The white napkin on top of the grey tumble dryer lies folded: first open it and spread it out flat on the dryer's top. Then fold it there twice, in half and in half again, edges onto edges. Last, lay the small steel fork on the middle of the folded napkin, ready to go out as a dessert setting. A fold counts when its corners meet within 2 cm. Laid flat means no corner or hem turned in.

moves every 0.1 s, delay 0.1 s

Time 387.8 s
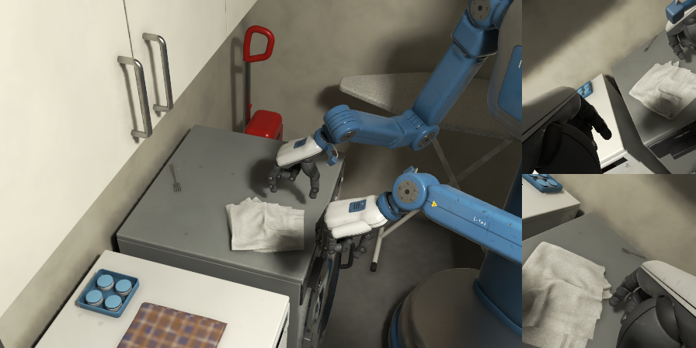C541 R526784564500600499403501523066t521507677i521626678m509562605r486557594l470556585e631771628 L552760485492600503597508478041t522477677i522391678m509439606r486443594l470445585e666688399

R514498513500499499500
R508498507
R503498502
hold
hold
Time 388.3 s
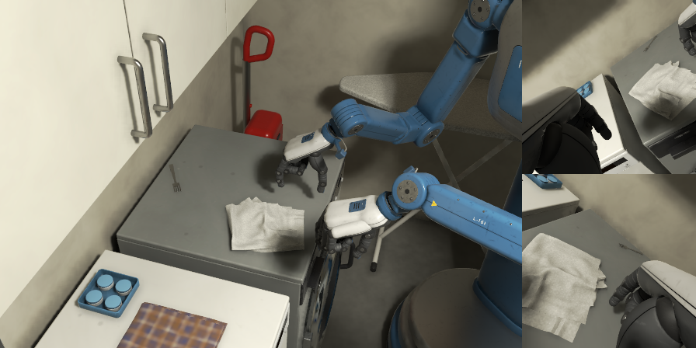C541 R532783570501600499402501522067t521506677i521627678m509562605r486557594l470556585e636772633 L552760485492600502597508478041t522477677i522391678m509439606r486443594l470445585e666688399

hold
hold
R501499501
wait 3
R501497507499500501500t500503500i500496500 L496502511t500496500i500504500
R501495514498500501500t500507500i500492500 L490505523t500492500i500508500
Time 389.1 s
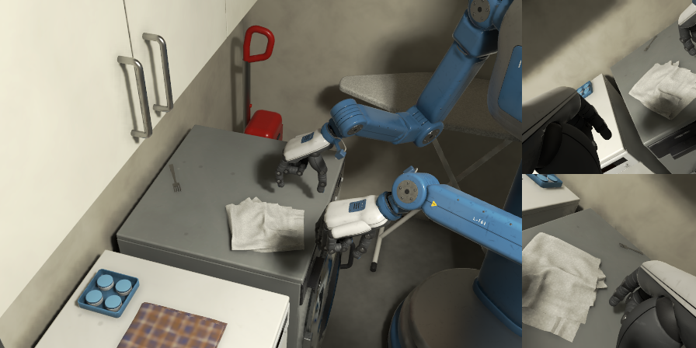C541 R532783570501600500402501521067t521506677i521627678m509562605r486557594l470556585e636772633 L552760485492600502597508478041t522477677i522391678m509439606r486443594l470445585e666688399

R501494520497500501500t500510500i500490500e505497516 L486507533499500499500t500490500i500510500
R501493522496500502500t500511500i500490500e506497518 L484508537t500489500i500511500
R500492525496500502500t500510500i500490500 L482509542499500499500t500489500i500511500
R501492525496500502500t500510500i500489500 L481510544t500490500i500506500e462510534
R501491526495500502500t500509500i500490500 L479509545499500499500t500495500i500505500e463508536
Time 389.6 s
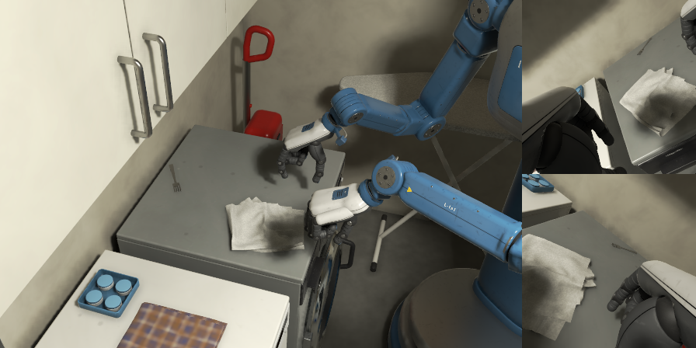C541 R532780580499600494402500521047t521519677i521612678m509562605r486557594l470556585e641771642 L544764502494600502597506478019t522463677i522405679m509439606r486443594l470445585e651693411

R501491526495501502500t500508500i500495500 L480510545t500500499i500503499e465509538
R501491526496501502500t500503500i500497500 L481511546500500500500t500496498i500507498m500500498r500499498l501500499e468510539
R502492525496500502500t500499500i499500500 L482511545500499500500t500498500i500501500m500499500r500499500l501500500
R501493525496500502500t500504499i500494499m500500499r500500499l500500499 L483511545500499500500
R500494526497500501500t500502500i500499500m500500501r499500500l501500500 L485512546r500500501
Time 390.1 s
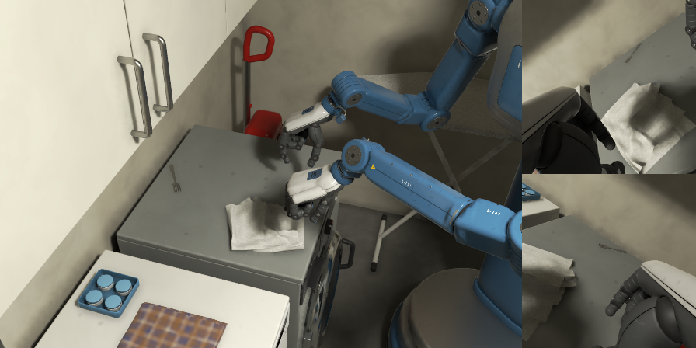C541 R532776592496599486402499522033t521529677i522603678m509562605r486557594l470556585e648769652 L533770524497600501598503478009t522456676i522413677m509439604r486443593l470445584e633698431

R499494526497500501500t500503500i500498500m499500500 L486512546499499501500e477510544
R499495526t500500501i500501500m500500501r500500501 L486512545499498501500e477507546
R499496526498501501500t500499500 L486512546e480508548
R498496526497501501500t500499500 L486513545500499500500e483510549
R499496524498500501500 L488515541e487510546
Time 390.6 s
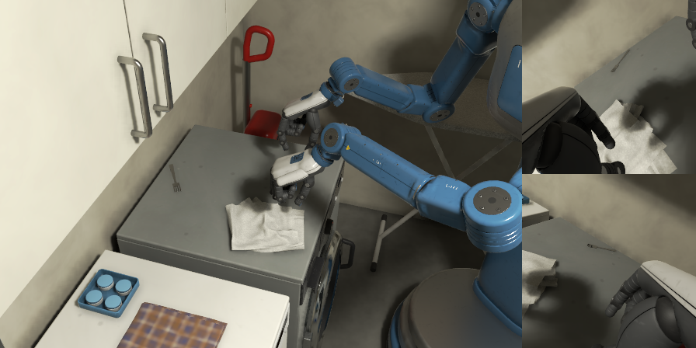C541 R531774608494598480402498522030t521531677i522602678m509562605r486557594l470555585e654766660 L524778551499600500598501481011t522456677i522411678m509438605r486443594l470445585e621702455

R499496522498500501500 L490518534500499501500e492512541
R499496518 L494521522e500520532
R500497515499500501500 L498524511e507528524
R501497511499500501500 L500522504e508523515
R501497508 L501516501
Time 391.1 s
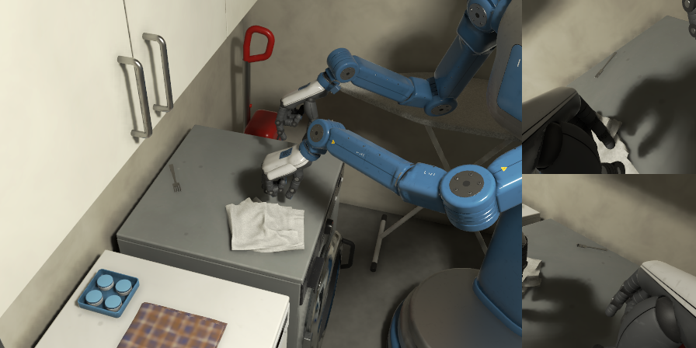C541 R529773618493597477402498522030t521530677i522602678m509562606r486557594l470555585e658764666 L519788567501600500598499481011t522456677i522411678m509438605r486443594l470445585e618711475

R501499504 L501509500
hold
hold
hold
hold
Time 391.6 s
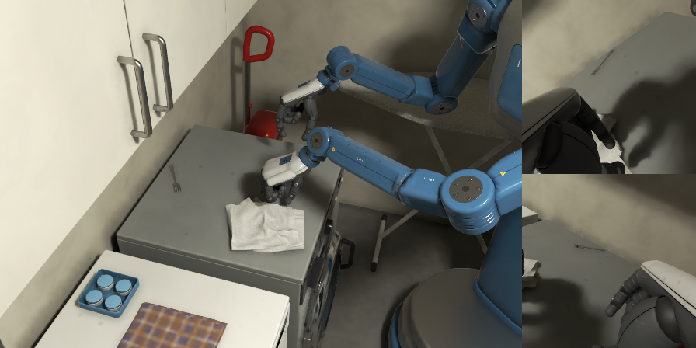C541 R529773621493597476402498522030t521530677i522602678m509562606r486557594l470555585e659763667 L518794568500600500598500482011t522456677i522411678m509438605r486443594l470445585e620714476

hold
hold
L501498499
R502498499
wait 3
L504506499499500500500
L505512498
R501499499 L504510499
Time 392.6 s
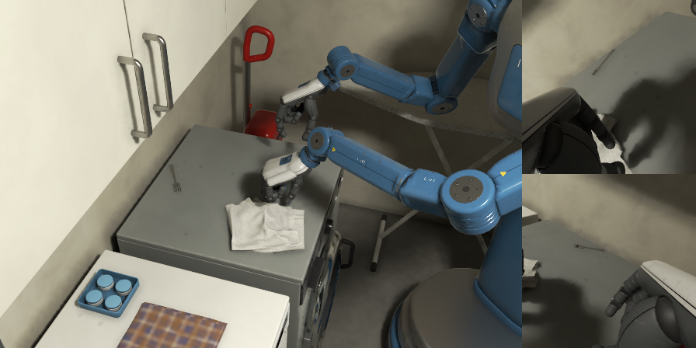C541 R529772621492597476402498522030t521530677i522602678m509562606r486557594l470555585e659763667 L518795568500600500598500482011t522456677i522411678m509438605r486443594l470445585e620715476

hold
hold
hold
L502499499
L502500499
L501502500
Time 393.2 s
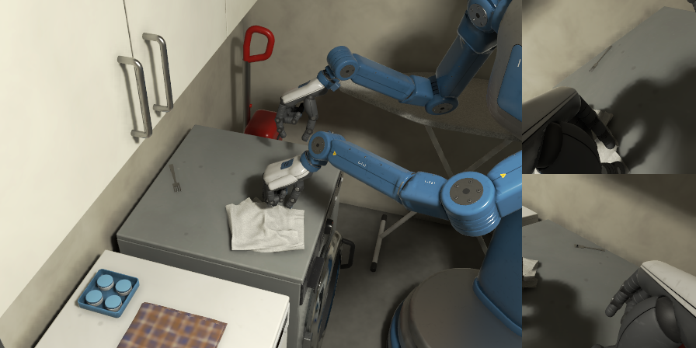C541 R529773621493597476402498522030t521530677i522602678m509562606r486557594l470555585e658763666 L519798567500600499598500482011t522456677i522411678m509438605r486443594l470445585e621716477

L501502500
hold
L502500499i499500500
Lt499500500
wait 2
Lt500496500i500504500
L502501499t500494500i501506500
L502502499i501506500
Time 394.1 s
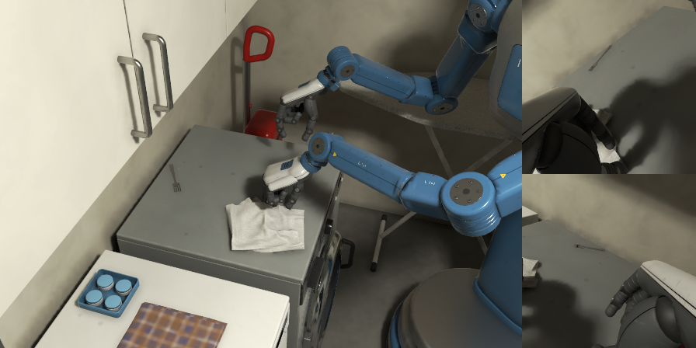C541 R529773621493597476402498522030t521530677i522602678m509562606r486557594l470555585e658763666 L519799568500600500598500482009t521455677i522412678m509438605r486443594l470445585e621717477

Lt500495500i501506500
Lt500495500i500506500
Lt500495500i500506500
Lt500495500i501506500
Lt500495500i501507500
